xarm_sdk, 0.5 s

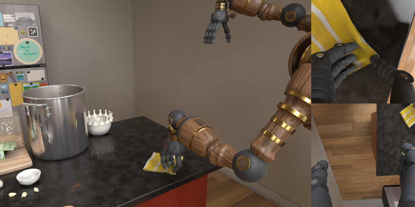R 666 16 1461, 0 0 -100, 0 100 0, 126, tips 0 -75 145, 23 74 147, 0 74 147, -23 74 147. L 523 422 940, 15 -1 -99, -99 5 -15, 24, tips 0 22 145, 23 -20 146, 0 -20 147, -23 -20 147. Camera -248 1031 1514, 79 -54 -28, -56 -83 0
right.set_servo_cartesian([665.8, 15.6, 1461.3, -180.0, 0.0, 180.0])
right.set_gripper_position(850)
right.move_thumb(0.0, -75.3, 145.1)
right.move_index(23.0, 73.6, 146.7)
right.move_middle(0.0, 73.6, 146.7)
right.move_ring(-23.0, 73.6, 146.7)
left.set_servo_cartesian([522.7, 422.5, 939.6, -171.4, -0.3, -93.1])
left.set_gripper_position(164)
left.move_thumb(0.0, 21.8, 145.3)
left.move_index(23.0, -19.8, 146.4)
left.move_middle(0.0, -20.2, 146.9)
left.move_ring(-23.0, -20.1, 146.8)

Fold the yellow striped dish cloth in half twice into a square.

right.set_servo_cartesian([666.0, 14.5, 1460.9, -180.0, 0.0, 180.0])
left.set_servo_cartesian([520.7, 422.4, 931.4, -175.9, -0.2, -93.1])
left.set_gripper_position(162)
left.move_thumb(0.0, 21.7, 145.3)
left.move_index(23.0, -19.5, 146.8)
left.move_middle(0.0, -20.8, 147.0)
left.move_ring(-23.0, -19.8, 146.4)
